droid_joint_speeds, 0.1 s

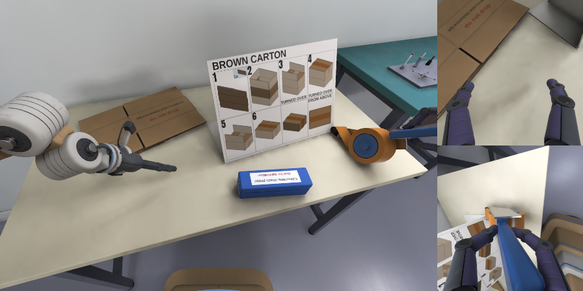R joints 129 76 -122 89 -67 15 -82, 440 -501 143, 39 20 -90, -91 -9 -41, 18, tips 0 -28 147, 0 6 142. L joints 71 42 -72 128 -83 -41 -125, 424 196 61, 54 -20 -82, -34 -94 0, 126, tips 0 75 146, 0 -74 147. Torso joints 427. Base. Head 0 50. Camera 104 -1 512, 64 0 -77, 0 -100 0

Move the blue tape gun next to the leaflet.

[0.00, 0.01, 0.00, 0.01, -0.01, -0.01, 0.00, 0.97, 0.000, 0.000, 0.000, 0.000, 0.000, 0.000, 0.00, 0.00, 0.00, 0.01, 0.00, 0.00, 0.01, 0.00, 0.000, 0.000, 0.000, 0.000, 0.000, 0.000, 0.001, 0.000, 0.000, 0.00, 0.00, 0.00]
